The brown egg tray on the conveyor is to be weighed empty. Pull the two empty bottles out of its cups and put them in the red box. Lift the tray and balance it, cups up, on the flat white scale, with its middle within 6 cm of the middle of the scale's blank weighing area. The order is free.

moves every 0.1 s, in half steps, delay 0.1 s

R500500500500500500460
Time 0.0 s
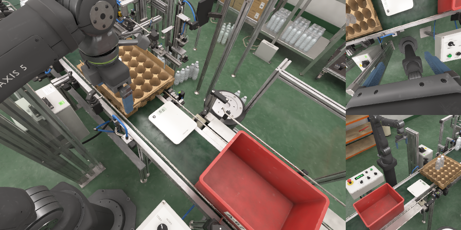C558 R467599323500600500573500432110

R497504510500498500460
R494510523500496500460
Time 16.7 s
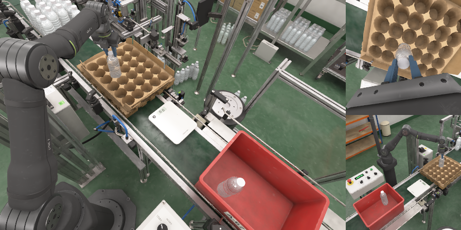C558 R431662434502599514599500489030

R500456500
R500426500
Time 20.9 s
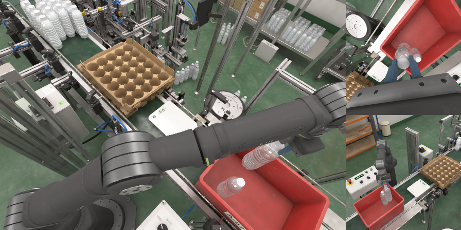C558 R589624303513599503526500403030

R505614496
R499614502
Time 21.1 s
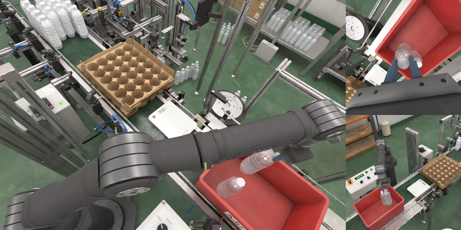C558 R590636302514599503525500403030

R497606500
R500590500
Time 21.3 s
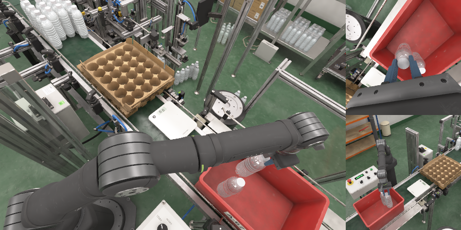C558 R590648302514599503525500403030

R500566500
R500548500
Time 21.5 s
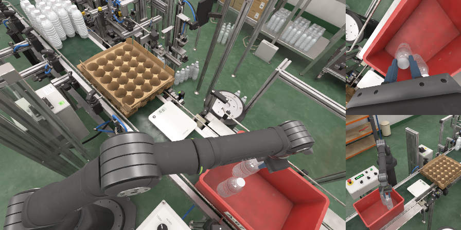C558 R590656302514599503525500403030

R499532502500500500524
R499518502
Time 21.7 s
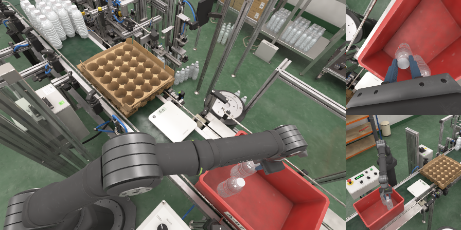C558 R590661302514599503525500403030

hold
hold
